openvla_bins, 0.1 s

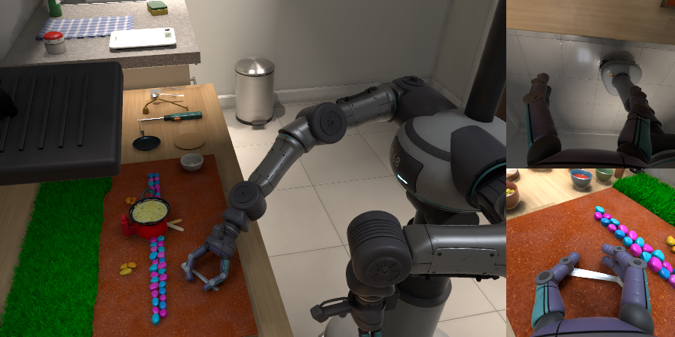R -96 200 813, -51 80 -32, -86 -45 25, 24, tips 0 -18 96, 8 17 97, -8 17 97. L 134 226 589, 0 82 58, -20 -57 80, 83, tips 0 50 96, 8 -49 97, -8 -49 97. Camera 646, 0 -82 -58

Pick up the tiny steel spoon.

128 128 128 128 128 128 75 128 128 128 128 128 128 128 128 128 128 131 130 128 128 128 255 128 128 128 128 128 128 128 128 128
